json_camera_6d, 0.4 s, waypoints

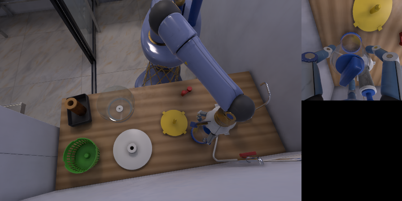R 241 115 643, 3 38 93, 37 -86 34, 82, tips 0 -53 146, 41 23 146, -41 24 146. Base. Camera 772, -3 -38 -93
{"arm": {"position": [0.241, 0.115, 0.643], "rotation": [-0.927, -0.337, 0.165, 0.374, -0.863, 0.340], "gripper": 0.082, "thumb": [0.000, -0.053, 0.146], "index": [0.041, 0.023, 0.146], "middle": [-0.041, 0.024, 0.146]}, "base": [0.000, 0.000, 0.000]}

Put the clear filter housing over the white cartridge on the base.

{"arm": {"position": [0.249, 0.088, 0.578], "rotation": [-0.981, -0.168, 0.099, 0.193, -0.911, 0.365], "gripper": 0.068, "thumb": [0.000, -0.030, 0.144], "index": [0.012, 0.007, 0.138], "middle": [-0.012, 0.007, 0.138]}, "base": [0.000, 0.000, 0.000]}
